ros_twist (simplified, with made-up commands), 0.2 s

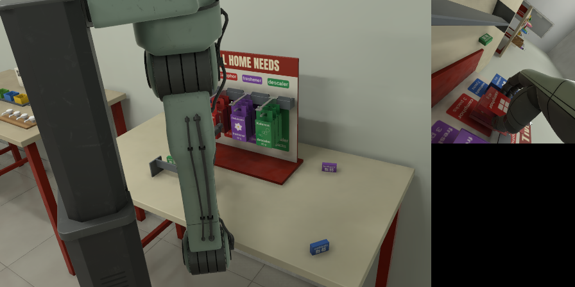R 277 540 930, 80 59 -5, -59 80 2, 52, tips 20 20 149, 31 91 150, 8 91 150, -14 51 67. Base. Camera -78 -659 1522, 26 84 -47, 94 -34 -9

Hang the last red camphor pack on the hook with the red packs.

twist: {linear: {x: 0.022, y: 0.016, z: 0.005}, angular: {x: 0.00, y: 0.00, z: 0.00}}
gripper: {position: 0.037}
thumb: {thumb_x: 0.000, thumb_y: 0.000, thumb_z: 0.000}
index: {index_x: 0.000, index_y: 0.000, index_z: 0.000}
middle: {middle_x: 0.000, middle_y: 0.000, middle_z: 0.000}
ring: {ring_x: 0.000, ring_y: 0.000, ring_z: 0.000}
cmd_vel: {linear: {x: 0.000, y: 0.000}, angular: {z: 0.00}}
